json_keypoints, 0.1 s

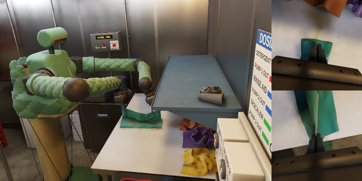R 582 -21 993, 19 1 -98, 7 -100 0, 3. L 822 -8 995, 37 3 -93, 7 -100 -1, 3. Base. Camera 1105 -1336 1646, -29 89 -34, 96 28 -8
{"right": {"points": [559.1, -22.1, 1110.5, 581.6, -9.7, 992.7, 583.1, -32.5, 992.8]}, "left": {"points": [777.2, -11.5, 1106.4, 822.3, -19.1, 994.9, 820.8, 3.8, 995.1]}, "base": [0.0, 0.0, 0.000]}

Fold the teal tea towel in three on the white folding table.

{"right": {"points": [556.3, -9.7, 1141.2, 578.8, 3.5, 1023.4, 580.1, -21.6, 1023.5]}, "left": {"points": [773.0, 6.7, 1130.6, 821.0, -3.6, 1020.3, 819.5, 22.3, 1020.3]}, "base": [0.0, 0.1, 0.000]}
